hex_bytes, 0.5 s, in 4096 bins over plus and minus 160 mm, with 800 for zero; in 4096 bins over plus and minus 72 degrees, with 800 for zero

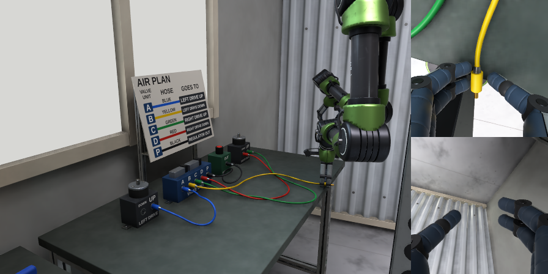R 612 353 1646, -1 94 35, -100 -2 1, 45, tips 0 -32 146, 12 31 147, -12 30 146. L 451 499 1201, 0 100 0, 33 0 94, 19, tips 0 18 145, 12 -18 146, -12 -18 146. Base. Camera 516, 0 25 97, 100 2 0

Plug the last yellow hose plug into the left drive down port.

800800800800800800A4C8008008008008008008008008007FE804801800800800EB98007B27FA8008437F980084D7FC800800800
